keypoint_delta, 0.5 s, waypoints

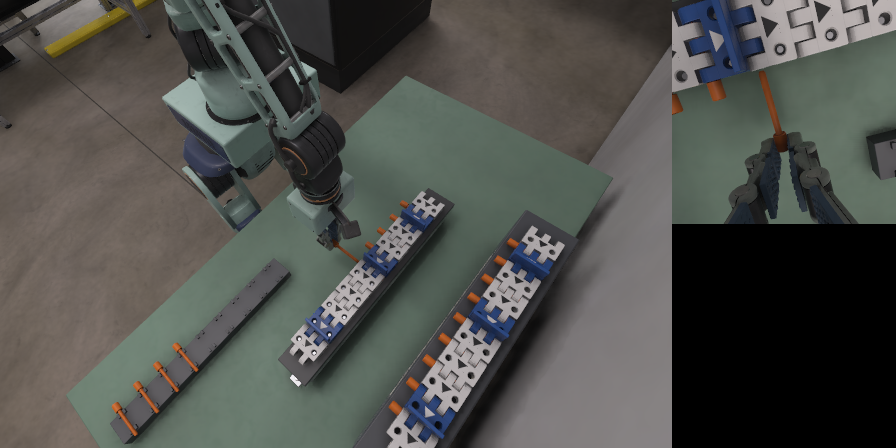R -59 627 300, 0 100 0, -66 0 -75, 10. Base. Camera 708, -7 88 47, 100 8 0

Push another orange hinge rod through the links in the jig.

R529500474494500492507500507 B500499500
